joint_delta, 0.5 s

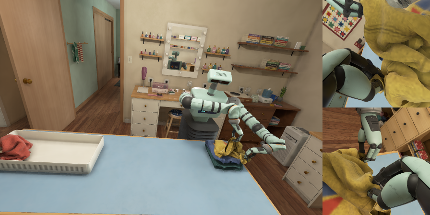R joints 113 43 -76 91 110 -87 73, 554 10 984, -16 -8 -98, 87 46 -18, 0, tips 13 39 101, 19 47 105, 4 45 104. L joints 71 37 -28 63 132 -91 -37, 629 96 888, 2 -37 -93, -4 93 -37, 0, tips 14 -39 102, 19 -49 105, 6 -41 102. Torso joints 159. Base. Camera 1303 -602 1514, -91 12 -41, 8 99 11

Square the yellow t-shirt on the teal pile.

Rt505529480i497474485m500489494 L497499500502499501499514t499514504i499497500m497488504 B500500500
